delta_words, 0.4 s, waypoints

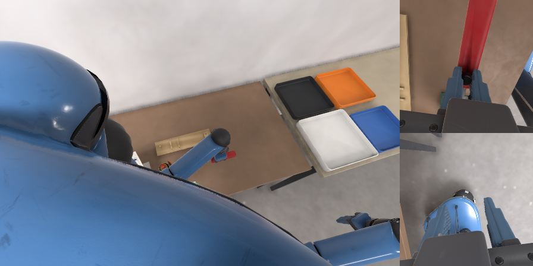R 551 742 -20, 9 99 5, 48 0 -88, 50. L 78 814 280, 1 100 0, 29 0 -96, 14. Base. Camera 1746, 0 89 45, 100 0 0

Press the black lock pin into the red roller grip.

R right 0 tipaway 0 L left 1 up 1 near 1 tipaway 0 open 33 B500500499
